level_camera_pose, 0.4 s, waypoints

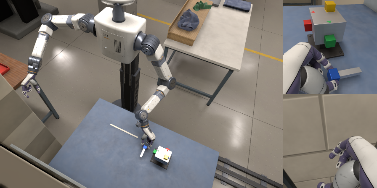R -675 1026 707, 36 74 -57, -77 -11 -63, 37, tips 14 11 124, 15 82 125, 6 43 74, -10 40 66, -21 39 60. L 107 1189 414, -26 76 -59, -91 0 41, 8, tips 15 -29 124, 16 -60 125, 7 -44 69, -10 -40 61, -21 -40 55. Base. Camera 1224, 5 81 58, 100 -6 0
R331756427536574443423489437037t500500500i500500500m500500500r500500500l500500500 L527797354474576441409500541008t500500500i500500500m500500500r500500500l500500500 B500500500

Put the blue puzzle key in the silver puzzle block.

Rm500500499 L527774353473576441409500541000t505463482i508537479m500500496r500499496l500499497
